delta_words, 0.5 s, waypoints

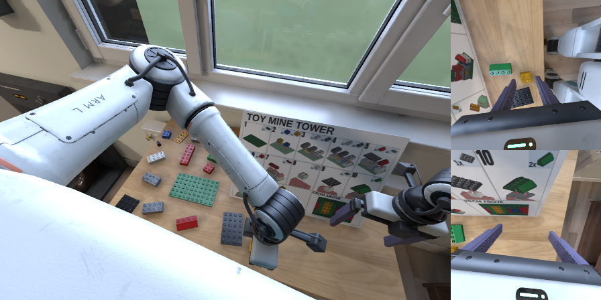R 375 529 127, 0 100 0, 93 0 -38, 128. L 85 545 97, 0 100 0, -24 0 -97, 54. Base. Head 22 52. Camera 596, 0 79 61, 100 0 0

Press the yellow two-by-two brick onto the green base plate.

R right 0 L right 4 down 32 near 2 tipaway 0 B500500500
